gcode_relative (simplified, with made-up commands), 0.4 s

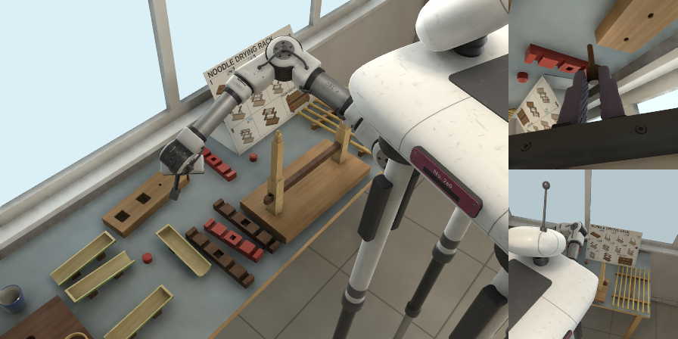R 621 404 137, 53 -24 -81, 41 91 1, 13. Base. Camera -287 663 1100, 61 -32 -72, -47 -88 0

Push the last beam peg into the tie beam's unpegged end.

G91 G1 X-73.9 Y-64.5 Z18.5 A0.0 B0.0 C-20.7 S0.0
